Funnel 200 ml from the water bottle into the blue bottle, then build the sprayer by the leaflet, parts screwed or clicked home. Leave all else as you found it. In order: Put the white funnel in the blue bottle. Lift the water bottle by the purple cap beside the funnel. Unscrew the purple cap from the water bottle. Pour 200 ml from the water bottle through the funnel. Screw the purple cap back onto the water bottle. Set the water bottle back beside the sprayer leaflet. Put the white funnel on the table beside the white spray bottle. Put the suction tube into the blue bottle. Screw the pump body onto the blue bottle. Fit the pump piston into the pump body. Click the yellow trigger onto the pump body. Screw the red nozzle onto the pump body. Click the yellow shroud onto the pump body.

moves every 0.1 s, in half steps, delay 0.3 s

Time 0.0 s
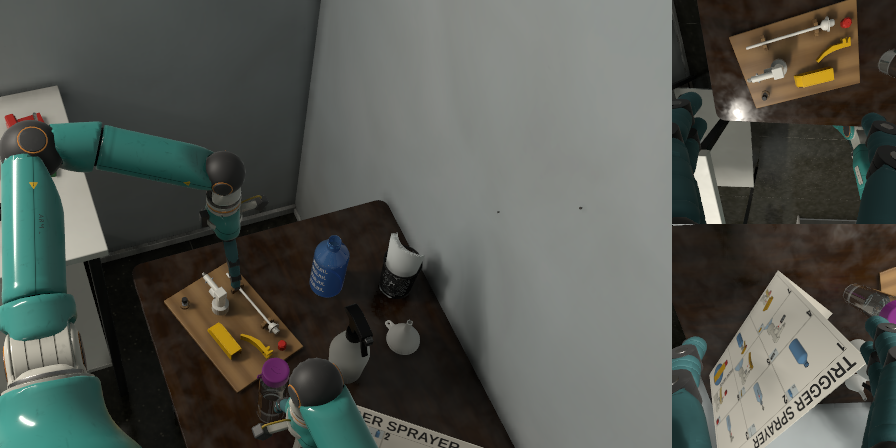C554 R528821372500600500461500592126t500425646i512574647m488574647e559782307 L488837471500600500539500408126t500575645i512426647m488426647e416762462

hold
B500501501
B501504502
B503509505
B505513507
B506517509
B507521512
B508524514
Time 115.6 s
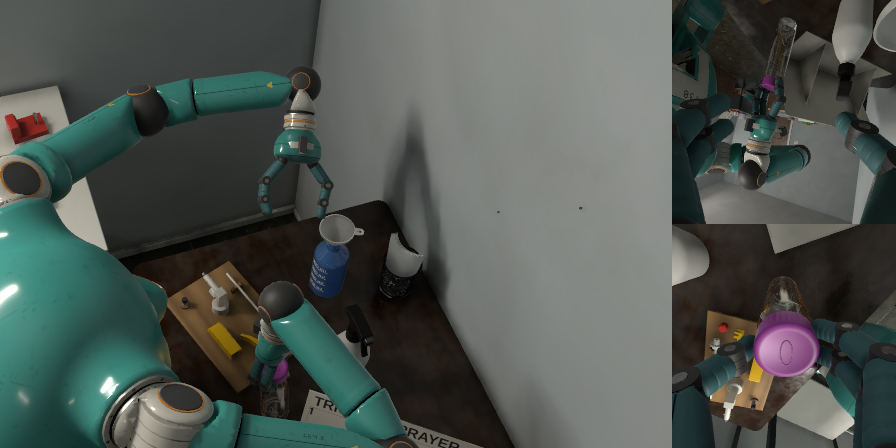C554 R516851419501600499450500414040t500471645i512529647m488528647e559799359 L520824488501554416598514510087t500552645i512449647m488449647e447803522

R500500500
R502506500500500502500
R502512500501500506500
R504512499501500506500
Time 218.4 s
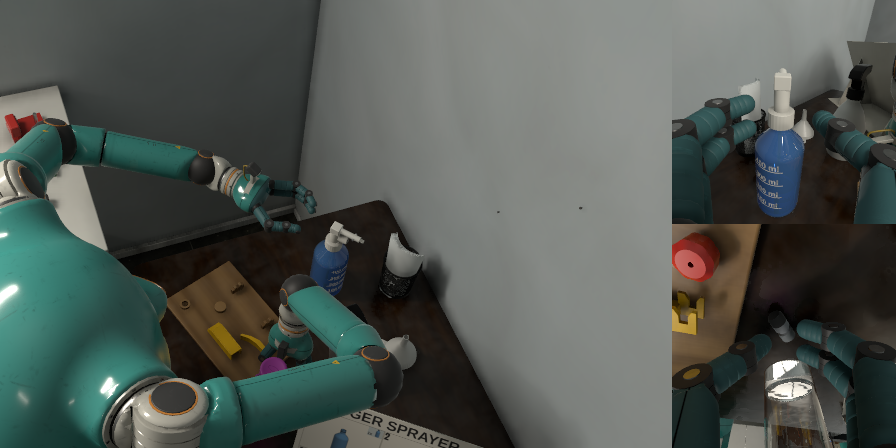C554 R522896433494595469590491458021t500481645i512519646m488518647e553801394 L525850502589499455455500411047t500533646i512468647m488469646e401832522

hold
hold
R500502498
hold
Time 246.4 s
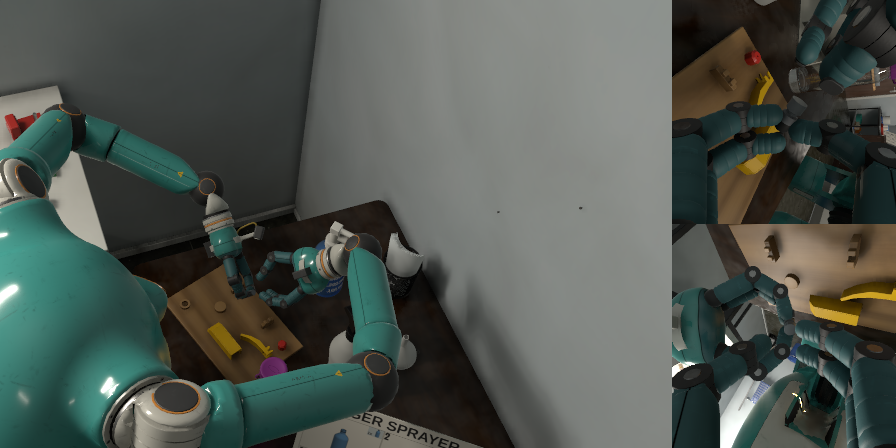C554 R510865470428569505539548421019t500481645i512517646m488518646e552805394 L500876468540548422486419443003t500512629i512491631m488494629e406825526

R481518498502498500500
R482516500 L500500502500500498500
R485512499
R490512500
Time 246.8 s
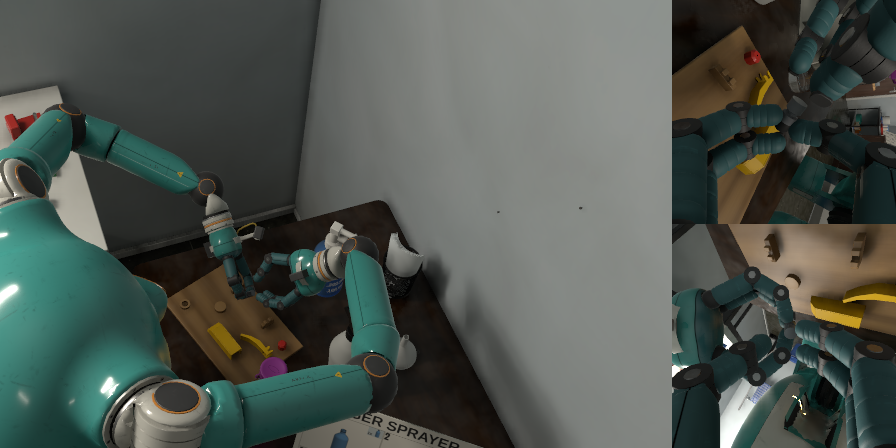C554 R507867470427568506539549422019t500481645i512517646m488518646e552807394 L500876467540548422487419443003t500512629i512491631m488494629e406825527

R494508499
hold
hold
Rt500504500i500496500m500496500
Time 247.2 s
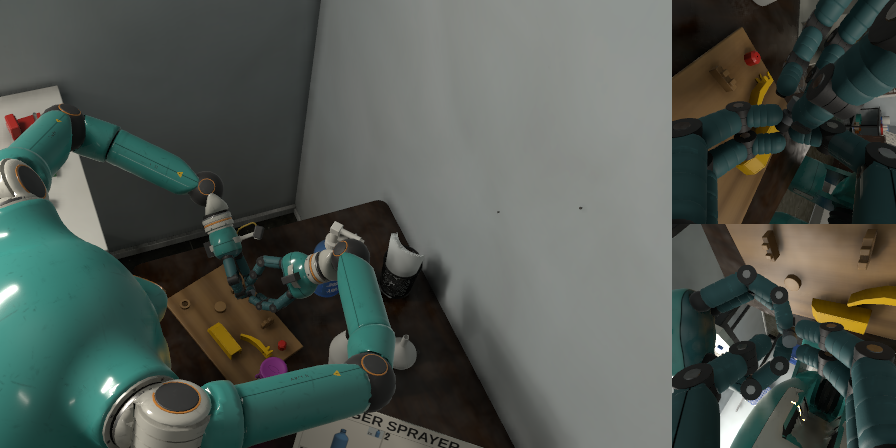C554 R504870470427568506540549423019t500481645i512517646m488518646e551808395 L500876468540548422486419443003t500512629i512491631m488494629e406826526

hold
Rt500504500i500495500m500496500
Rt500504500i500495500m500495500
Rt500504500i500495500
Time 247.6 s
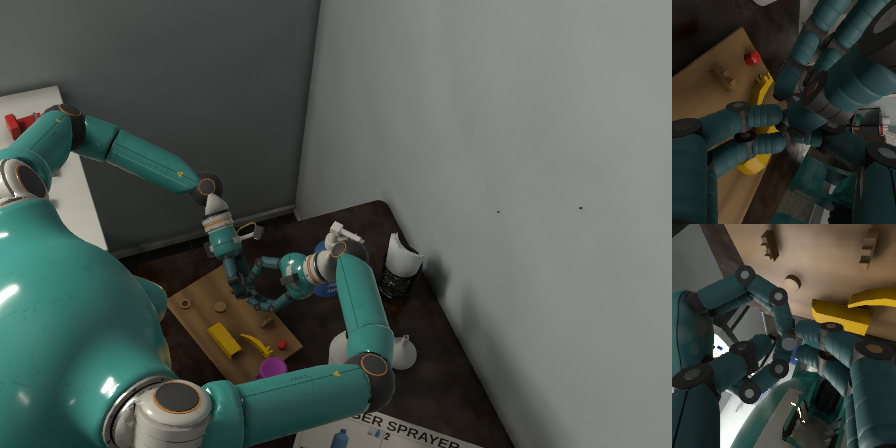C554 R504870469427568506540549422016t500483645i512516646m488516646e551808395 L500876468540548422486419443003t500512629i512491631m488494629e406826526

Rt500504500i500495500m500495500
Rt500504500i500495500m500495500
Rt500504500i500494500m500498500
Rt500501499i500498499m500498499
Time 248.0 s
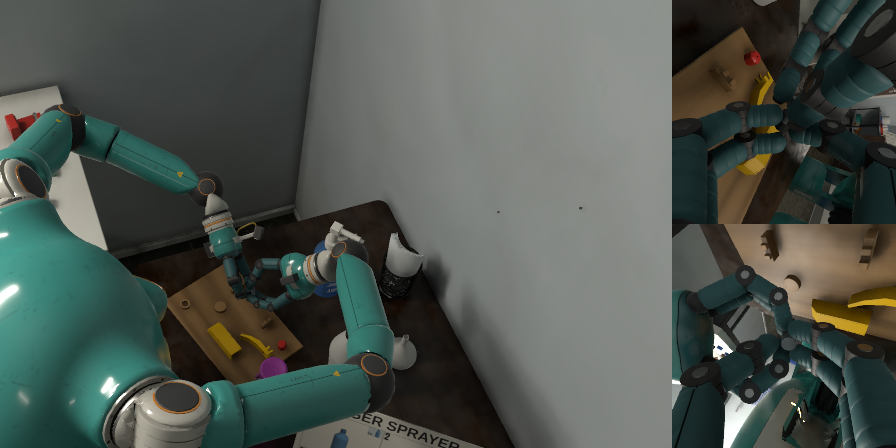C554 R504870469427568506540549422006t500488645i512510647m488511647e551808395 L500876468540548422486419443003t500512629i512491631m488494629e406826526

Rt500504498i500496498m500496498
Rt500507496i500494496m500493497
Rm500494497 L500500498
Ri500493497
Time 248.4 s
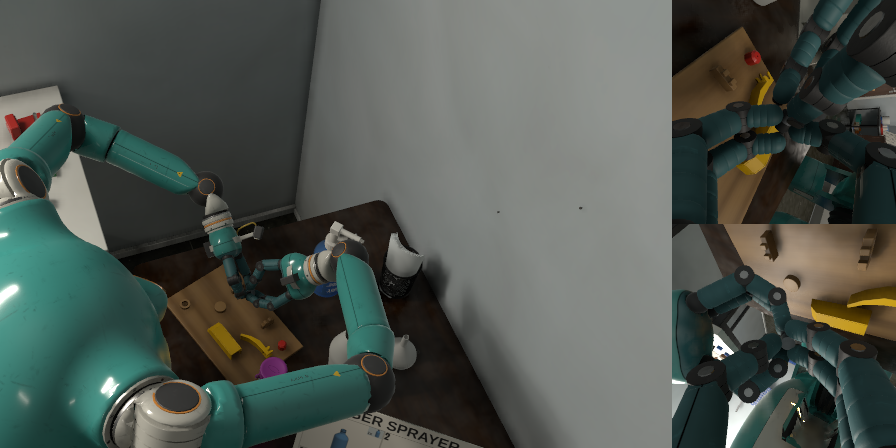C554 R504870469427569506540549422003t500489645i512509648m488510647e551808395 L500876468541548422486419443003t500512629i512491630m488494629e406826526

Rt500506498m500494498
hold
Lt500498499i500504498
Lt500499500i500501500
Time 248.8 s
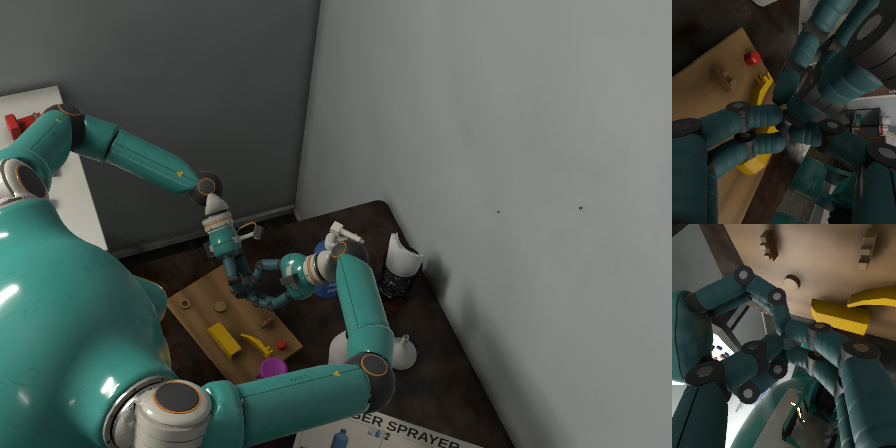C554 R504870469427569505540549422001t500491644i512509647m488509646e551808395 L500876468541548422486419443003t500512629i512491630m488494629e406825526

Lt500501500i500499500m500499500
Lt500502500i500498500m500498500
Lt500504500i500497500m500496500
Lt500505500i500495500m500495500
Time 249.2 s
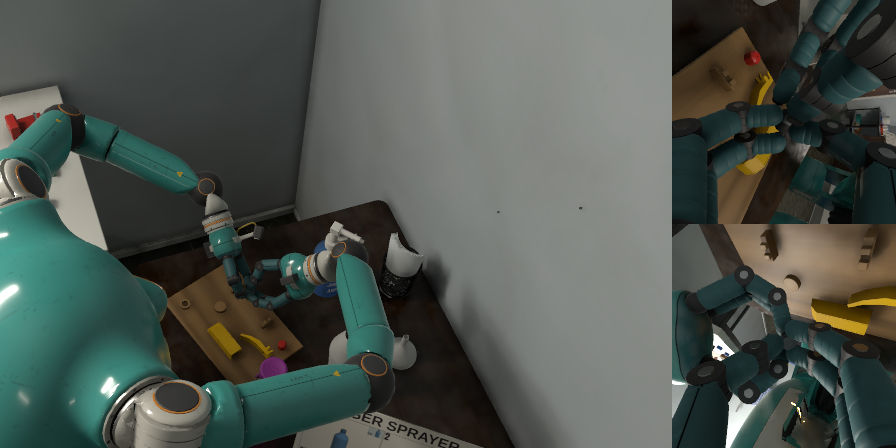C554 R504870469427569505540549422001t500491645i512509647m488509646e551808395 L500876468541548422486419443003t500512630i512491630m488494629e406825526

Lt500508501i500492500m500491501
Rt500504498i500495498m500495498 Lt500507501i500494500m500492501
Rt500503499m500496499 Lt500506500m500494501
R498500500 Li500499500m500497501
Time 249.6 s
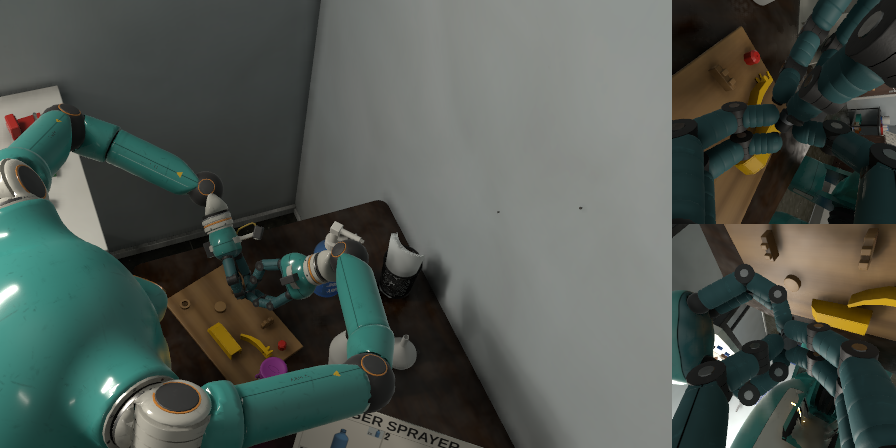C554 R504870469427568506540549423000t500491645i512508647m488508646e551808395 L500876467540548422486419443011t500516629i512487630m488490629e406826526

Ri500496498 Lt500501500
Lt500498500
hold
Lt500497500
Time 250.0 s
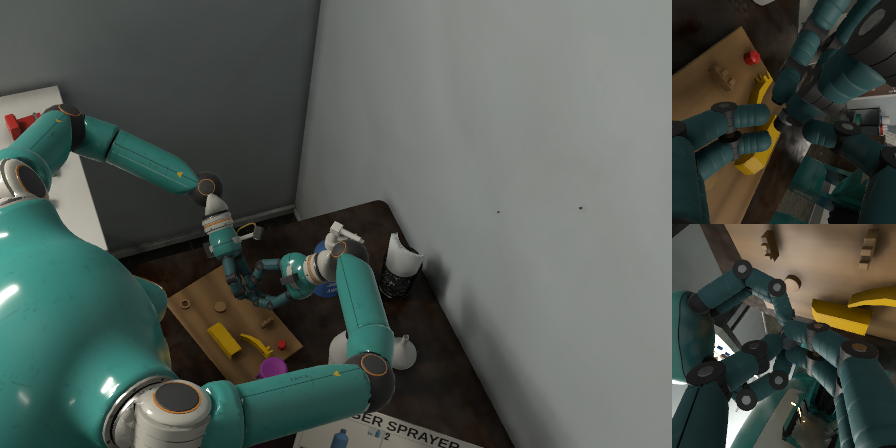C554 R504870470427568506540549422000t500491645i512508647m488508647e551808395 L500876467540548422486419443024t500523629i512482630m488483630e406826526

Lt500497500
R502498500
R510490500
R522480499 Lt500498500
